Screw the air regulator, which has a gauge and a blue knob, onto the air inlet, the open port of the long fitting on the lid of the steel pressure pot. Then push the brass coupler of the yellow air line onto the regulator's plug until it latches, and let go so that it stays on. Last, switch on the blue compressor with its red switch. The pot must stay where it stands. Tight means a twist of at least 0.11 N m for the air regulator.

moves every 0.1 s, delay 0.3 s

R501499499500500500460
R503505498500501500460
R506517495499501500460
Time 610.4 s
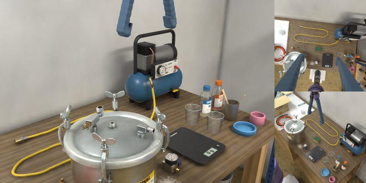C522 R509548494500600500573500568190e583420417

R510530492497504499460
R513539490494509497460
R515544489492511496460
R514545490491511497460
R515545488491512497473
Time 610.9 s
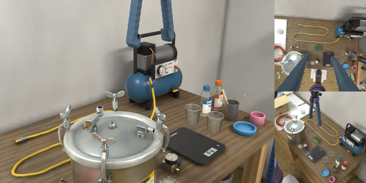C522 R513558491501600497577501564118e582421418

R515544488492512497500
R513544486492512497500
R513544485492512496500
R512544485492511496500
R510544484492511497500
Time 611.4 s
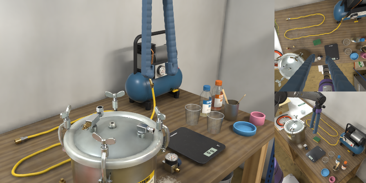C522 R519582486505598481588504547066e576429431

R511543483492512497500
R510544482491512497500
R507543481492511497500
R506543480492511497500
R506540478494510498500
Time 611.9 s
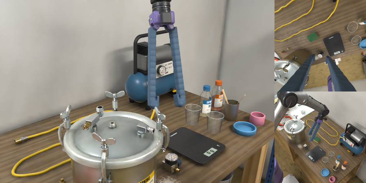C522 R526611476506592462597503523066e570442447

R505536480496507499500
R503528483
R501521487500501500500
R501511492
hold
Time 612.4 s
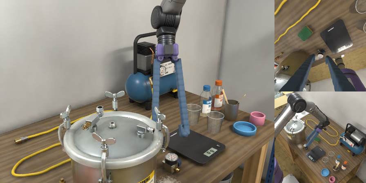C522 R529632467503587450600500506066e565457462

R501499499
hold
hold
hold
hold
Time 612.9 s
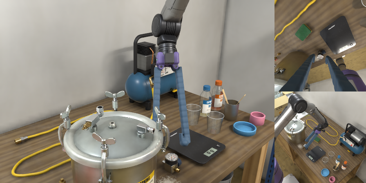C522 R529638463503586450600500506066e563460463

R501497499
R501497499
R501497499
hold
hold
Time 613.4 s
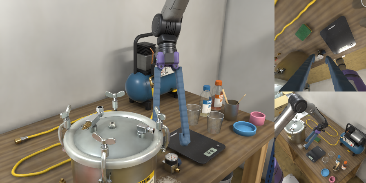C522 R529638463503586450600500506066e563460463

R501505495
R501512491
R501517488500499500500
R502519487
R501517488
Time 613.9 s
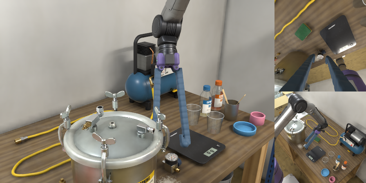C522 R529640462503586450600500506066e563460463

R501513490501500500500
R501510492
R501507495
hold
R501499499
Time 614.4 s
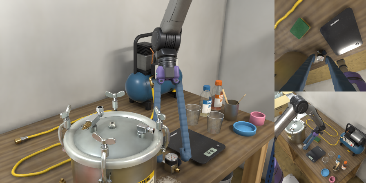C522 R530650456504586450600499507066e559465464

hold
hold
R501499499500500500460
R501498499500500500460
R500498499500500500460
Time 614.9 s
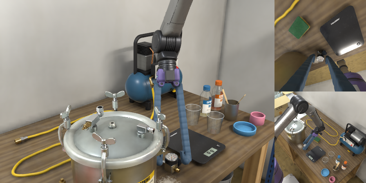C522 R530651455504587450600500506066e558466465

R501498499500500500490
R501499499500500500490
R500499499500500500490
hold
hold
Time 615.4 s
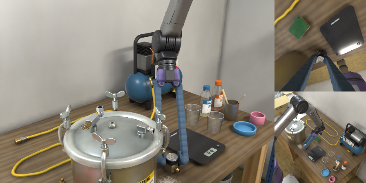C522 R530651455504587450600500506045e558466464

R501499499500500501500
hold
hold
R501490500
R501480501500499501500
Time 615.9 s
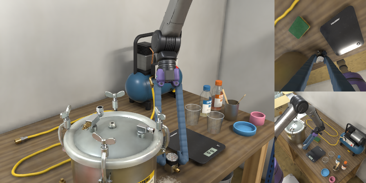C522 R530651455504587450600500507044e558466464

R501470501500497503500
R500465501499494506500
R499461502497490509500
R498460502496487511500
R497460501497487511500
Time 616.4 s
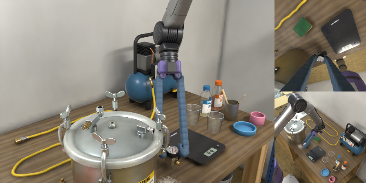C522 R530642456502587451599503510044e561460462

R497460500497487512500
R496460499498487513500
R494461500498488513500
R493461499498488512500
R493462500498487512500
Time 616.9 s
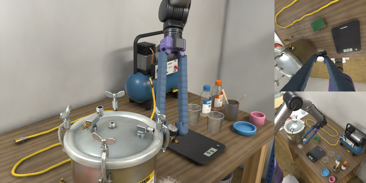C522 R528621457496584447591525533044e570449456

R492463499498487513500
R491462499498488514500
R491463498499488514500
R491464498499488514500
R490464498499488513500
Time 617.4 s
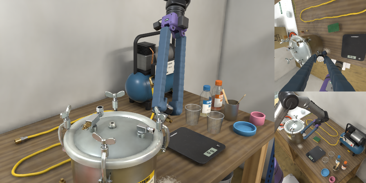C522 R523601457489581443572546552044e577441451

R489464497499489513500
R487465496499489514500
R486466494500488515500
R484469493500489515500
R482471491500489514500
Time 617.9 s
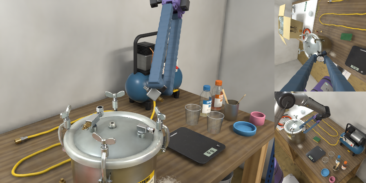C522 R518584456483578440548560564044e581436446

R480473489500489514500
R478476487501489515500
R476480485501490515500
R476483484501490515500
R474487483501490515500
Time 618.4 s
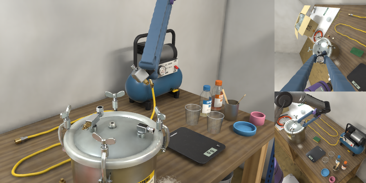C522 R507567451477573436511568573044e582433442

R474490482501490515500
R475493482501490515500
R477495483501491514500
R480497485501493512500
R484498487501495510500
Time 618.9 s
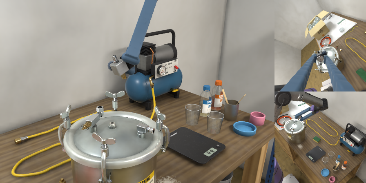C522 R494561443472568433481565574044e578432438

R487499489501498506500
R489499491
R494498494
R499497497500500500500
hold
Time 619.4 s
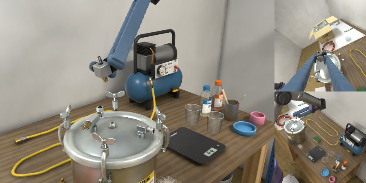C522 R482561435468564430460558571044e574434438

hold
R500507499
R499516498
R498524498500500501500
R499527498
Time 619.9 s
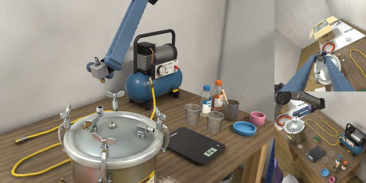C522 R481561434468564430460557571044e573434437

R499523498
R499516498
R499509497
R498504496
R498502496
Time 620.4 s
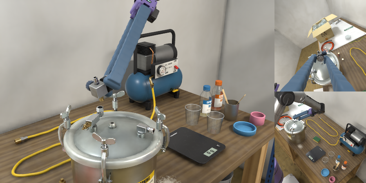C522 R480575433467563430459558571044e569439442

R498502497
R498501497
R499500497
hold
hold
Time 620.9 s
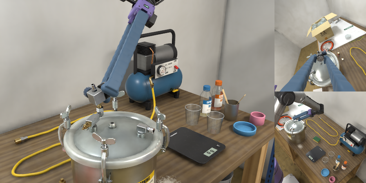C522 R479578431467564430459557571044e567440442

hold
R499501498
R498501498
hold
hold
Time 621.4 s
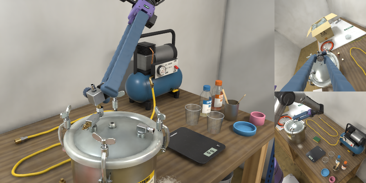C522 R478578431467563430459557571044e566440442

R500501498
hold
hold
R500501498
R499502498
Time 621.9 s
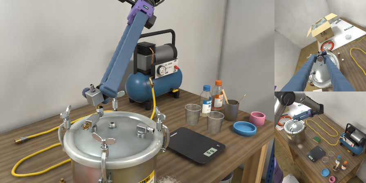C522 R478579431467563430459557571044e566441442

hold
hold
hold
R499502498
R499503497
hold
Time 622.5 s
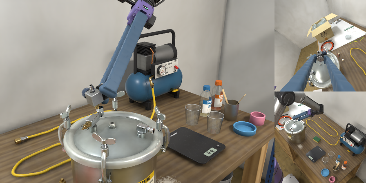C522 R478579430467563430459557571044e566441442

hold
R500501499501500499490
R500501499501500499490
R500501499500500499490
hold
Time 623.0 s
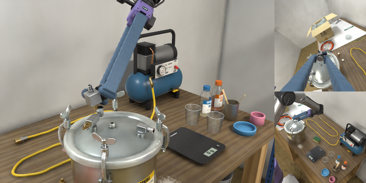C522 R477579430467563430459557571043e566441442

hold
R499501498501500500500
R499502497
hold
hold
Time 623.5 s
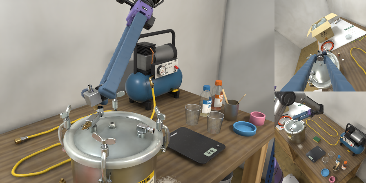C522 R477579430467563430459558571043e565441442

hold
R501503499496500504500
R502505501491500509500
R503503504489500511500
R504501504490500510500
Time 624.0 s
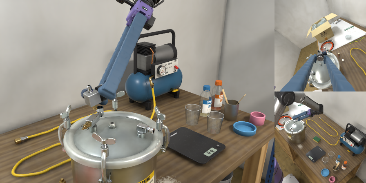C522 R477579430467563430459557571043e565441442

R504500501492500509500
R504501500494500508500
R503501501
R502501500499501501500
R502499498501506500500
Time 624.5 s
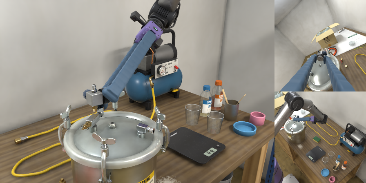C522 R478582431457542420448560561043e565453457

R503499496501513500500
R504498495500516499500
R504498495500514499500
R502498498501507499500
hold
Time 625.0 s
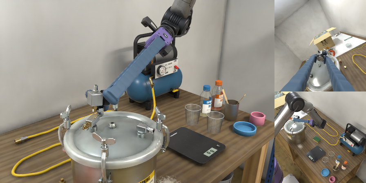C522 R479583431444539427455560566043e569452459

hold
R500497500
R501496499
hold
hold
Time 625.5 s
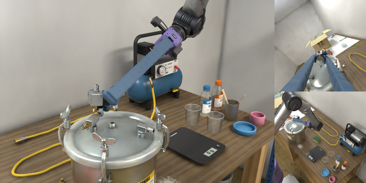C522 R479583430438540432462560570043e574447455

R500497500
hold
R501496499500500500500
R501492499501498498500
R500488500503496496500
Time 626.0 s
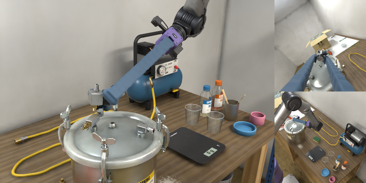C522 R479583430438540433462560571043e574446455

R499486500506492493500
R499486500508490491500
R500488502509489490500
R502490503509489490500
R503493504508489490500
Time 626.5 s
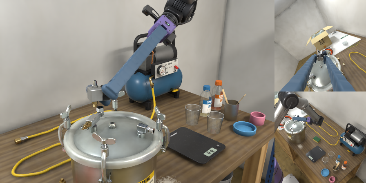C522 R479578430448550430461559571043e573442450

R503496504508489491500
R501499502507491492500
R500500500505493494500
R500499499503496497500
hold
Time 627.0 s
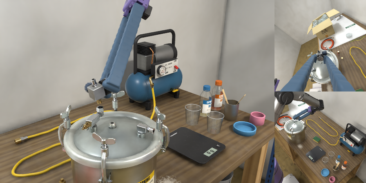C522 R479576433476570432457555572043e566439439

hold
hold
hold
R501498499
R501498498
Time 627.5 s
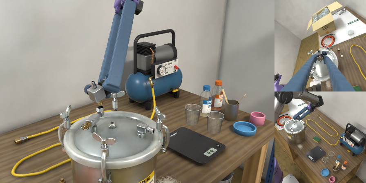C522 R479576433483573434456554572043e562440437

R501498498
hold
hold
R501499499
R501501499
R501502500
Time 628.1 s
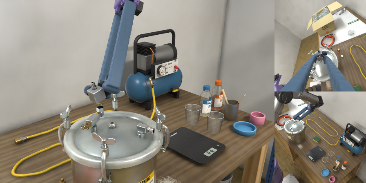C522 R479577433483573434456554572043e561440437

R501501500
R500500499
R500499498
R500498497
R499498497
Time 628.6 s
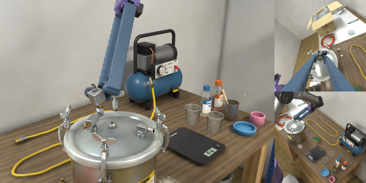C522 R479578433483573434456554572043e561441438

hold
R500498497
hold
hold
R501500499495500505500
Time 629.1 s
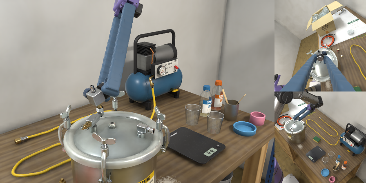C522 R479578432483574435456553572043e561441437

R502502500490500510500
R504504502488500511500
R504504502490500510500
R503503501493500509500
R503503501495500507500
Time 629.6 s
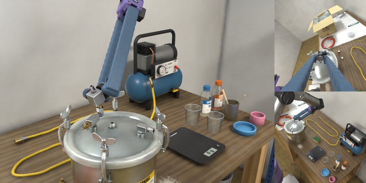C522 R479579433477568430452555569043e562443442

R503502500497499504500
R502501499499501501500
R502499497500507499500
R503499496501513499500
R503499495500515499500
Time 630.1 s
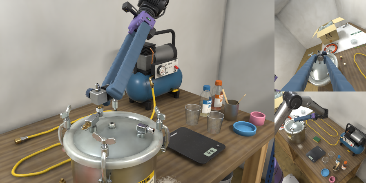C522 R480582434468553421443556560043e563452454

R503499496500512499500
R503499497500505498500
hold
hold
R501498499
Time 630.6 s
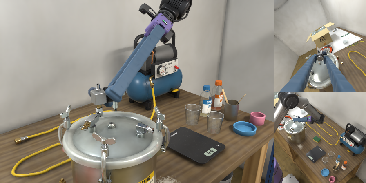C522 R481582432450552431459555572043e573442449

R501496499
hold
hold
R501497499499500500515
hold
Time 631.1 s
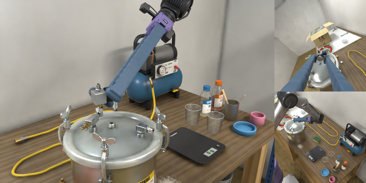C522 R481582432451554431460556573042e573441448

hold
hold
R504494503
R509487510
R511483513503497501500
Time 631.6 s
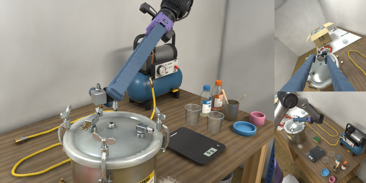C522 R481581432451553431460556572058e573441448

R509485510506492502500
R505489504509487503500
R503492503510485504500
R503492502510485505500
R503491501510485505500
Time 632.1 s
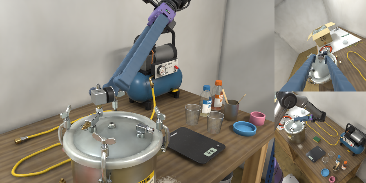C522 R485576437455556431453551572058e576439447

R502491500510485505500
R502491500510485505500
R502491500509485505500
R501491499509485505500
R500491499509485505500
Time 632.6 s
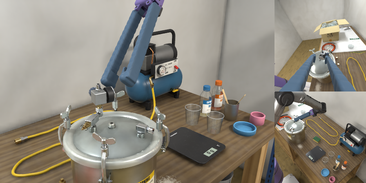C522 R486572439470567432429532563058e572437442

R501490499510484505500
R502491499509484505500
R501491499509485505500
R500491499509485505500
R501491498509484504500
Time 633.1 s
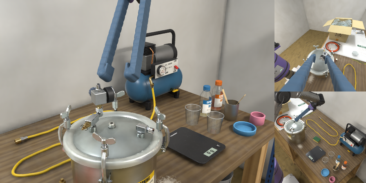C522 R486568439483577438410514542058e569435435

R500492496508484504500
R499492496508484505500
R499492496508484505500
R499493494509484505500
R499495493509484504500
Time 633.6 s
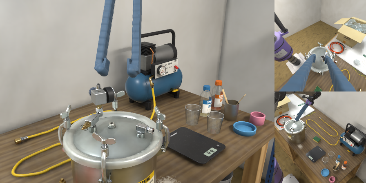C522 R486565438492584447402502518058e567431427

R499495493508484504500
R498495494508484504500
R498496494508484504500
R497497493508483504500
R498497493508483504500
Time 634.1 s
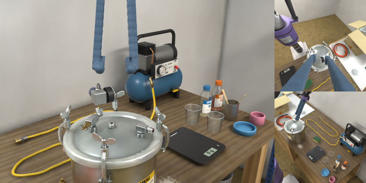C522 R485562435500592461402493483058e567427416

R498498493508484504500
R498498492508484504500
R497498493508484504500
R497498493508483504500
R498498493508483503500
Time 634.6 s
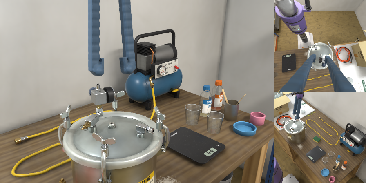C522 R483562432503597476413491452058e568423406

R498499493508484503500
R497499493507485503500
R498498494507486503500
R498498494506488502500
R498498493504492502500
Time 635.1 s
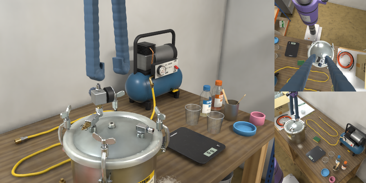C522 R481562428502600492433495426058e571419396

R498499495502495501500
hold
hold
hold
hold
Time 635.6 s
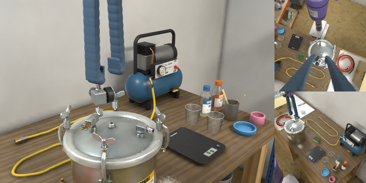C522 R480562425500600501447500415058e575416390

hold
hold
hold
R501498500
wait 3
R494503504500500500468
